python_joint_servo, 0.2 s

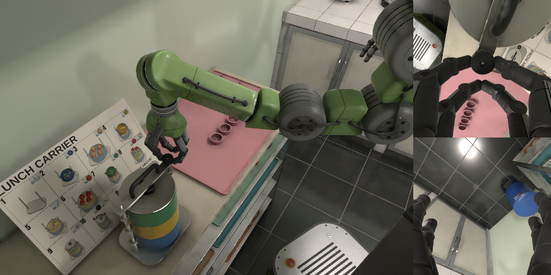R joints 32 -25 80 56 123 145 26, 409 -397 201, 0 0 -100, 42 91 0, 126, tips 18 -74 147, 18 74 147, -18 74 147, -18 -74 147. L joints 52 -5 78 39 121 147 -71, 358 556 243, 0 0 -100, 76 65 0, 22, tips 19 19 146, 18 -18 146, -18 -5 146, -18 4 146. Torso joints 829. Base. Camera -148 760 859, 59 -37 -72, -53 -85 0
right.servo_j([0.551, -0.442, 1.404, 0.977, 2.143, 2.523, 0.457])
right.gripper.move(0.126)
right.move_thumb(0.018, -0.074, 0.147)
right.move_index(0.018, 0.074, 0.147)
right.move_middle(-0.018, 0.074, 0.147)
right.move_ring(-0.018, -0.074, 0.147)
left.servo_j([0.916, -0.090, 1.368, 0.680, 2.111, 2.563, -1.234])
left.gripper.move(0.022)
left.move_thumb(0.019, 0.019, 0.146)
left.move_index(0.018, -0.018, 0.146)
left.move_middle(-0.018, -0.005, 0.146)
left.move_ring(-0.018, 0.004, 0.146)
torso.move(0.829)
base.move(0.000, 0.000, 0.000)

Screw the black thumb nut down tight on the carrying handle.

left.servo_j([0.916, -0.113, 1.409, 0.652, 2.127, 2.543, -1.373])
left.gripper.move(0.007)
left.move_thumb(0.019, -0.004, 0.135)
left.move_index(0.018, 0.016, 0.128)
left.move_middle(-0.018, 0.029, 0.123)
left.move_ring(-0.018, -0.030, 0.123)
